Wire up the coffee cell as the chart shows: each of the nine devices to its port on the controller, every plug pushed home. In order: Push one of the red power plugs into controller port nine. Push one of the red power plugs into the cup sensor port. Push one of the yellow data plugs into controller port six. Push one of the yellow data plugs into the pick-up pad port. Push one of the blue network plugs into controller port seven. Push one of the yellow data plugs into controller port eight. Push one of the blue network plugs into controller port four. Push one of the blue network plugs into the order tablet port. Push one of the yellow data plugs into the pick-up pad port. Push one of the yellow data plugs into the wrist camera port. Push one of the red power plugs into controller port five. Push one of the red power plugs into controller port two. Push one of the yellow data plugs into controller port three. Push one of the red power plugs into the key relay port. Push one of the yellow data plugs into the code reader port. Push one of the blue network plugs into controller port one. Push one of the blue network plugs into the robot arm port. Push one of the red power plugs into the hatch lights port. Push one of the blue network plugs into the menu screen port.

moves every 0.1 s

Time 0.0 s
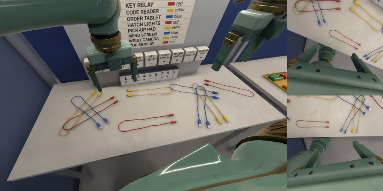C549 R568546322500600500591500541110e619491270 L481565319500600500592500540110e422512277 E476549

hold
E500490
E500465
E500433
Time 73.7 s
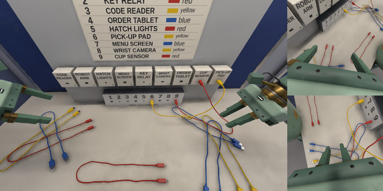C544 R573582301450587500500500600031e636565247 L421574311556577532550500413110e364539227 E497544

R490515476500481500500
R490515476500481500500e495511499
R489515476499481500500
R490515476499481500500
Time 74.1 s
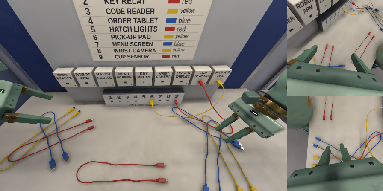C544 R568589291452587486472500596031e634570246 L421575312556577532550500413110e364540227 E497544

R491515477500481500500
R491515477500481500500
R490515477500481500500e494512502
R490515477500481500500
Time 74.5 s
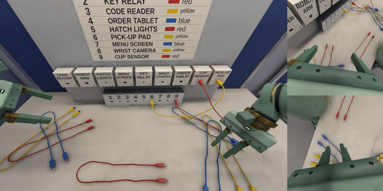C544 R564596281458587473446500584031e632574246 L421575312556577532550500413110e364540227 E497544

R491514477500481500500e498503504
R492514478500481500500
R492515479500481500500
R492515480500481501500e495505507
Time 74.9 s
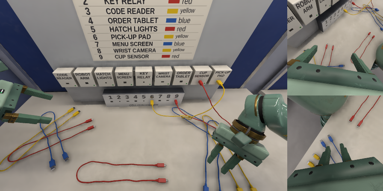C544 R560602272467587462424500565031e631576248 L421575312556577532550500413110e364540227 E497544

R493516481500481501500
R496517487500482500500e495505508
R499517493500484500500
R501513497500488500500
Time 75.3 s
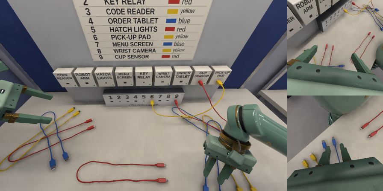C544 R558610266478586454410499543031e628579252 L421575312556577532550500413110e364540227 E497544

R501509499500492500500
hold
R500501500
hold
hold
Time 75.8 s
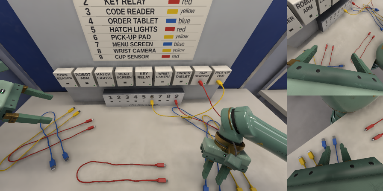C544 R559612266481586453407499536031e627581252 L421575312556577532550500413110e364540227 E497544

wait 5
R500502498
R500504497501500500503
R499508495
R499512494500501500496
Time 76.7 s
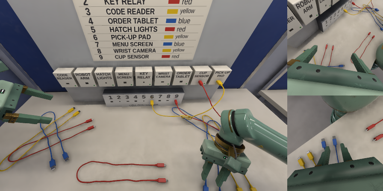C544 R558614265481587454407499536034e627582251 L421575312556577532550500413110e364540227 E497544

R499514492
R498515491501501499500
R497515492
R497513493
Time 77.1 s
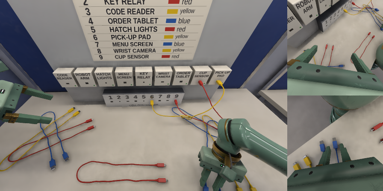C544 R558621262481587454407500538030e625586246 L421575312556577532550500413110e364540227 E497544

R498510494500501500500
R499507496
R499505497
R500503498
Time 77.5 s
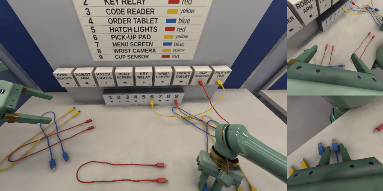C544 R557624260481587454408500538030e624588242 L421575312556577532550500413110e364540227 E497544

hold
R500500500
hold
hold
R500500499500500500470
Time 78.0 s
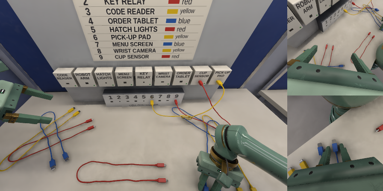C544 R557625260481587454408500538030e624588242 L421575312556577532550500413110e364540227 E497544

hold
hold
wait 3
R500497501500501500500
R500494502500503500500
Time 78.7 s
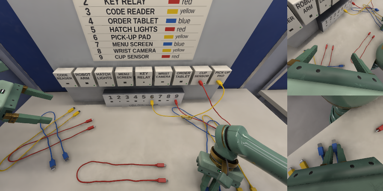C544 R557624260481587454408500539014e624588242 L421575312556577532550500413110e364540227 E497544

R499488504500505500500
R498484506500508500500
R495484512500511500500
R492485517500513501500
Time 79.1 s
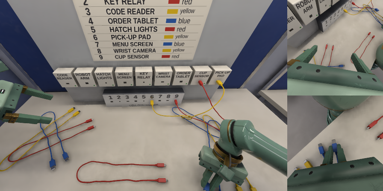C544 R556619263476587457413500549014e626585245 L421575312556577532550500413110e364540227 E497544

R487486523500516501500
R483488528500518500500
R481489530500519500500e489508519
R481489531500520500500
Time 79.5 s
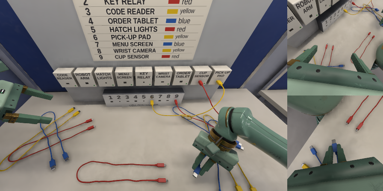C544 R549613274466587464428500570014e624586253 L421575312556577532550500413110e364540227 E497544

R482489531500520500500
R482489531501520501500
R482490530501519501500e487507515
R484491528500519500500
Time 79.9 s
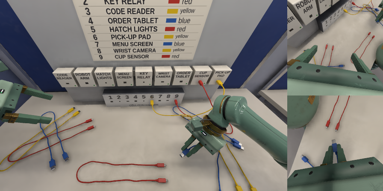C544 R541609288457587476451500587014e619588260 L421575312556577532550501413110e364540227 E497544

R487493524500520500500
R489495520501520500500
R491497517501520500500e494507501
R492497515501519501500
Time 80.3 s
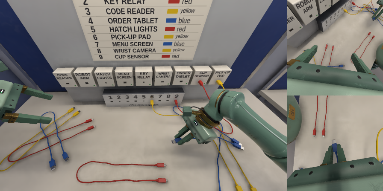C544 R536606297452587490479500598014e615589264 L421575312556577532550500413110e364540227 E497544

R492497515500519501500
R493497515500519500500
R493497516500520500500e493505503
R494497515501520500500
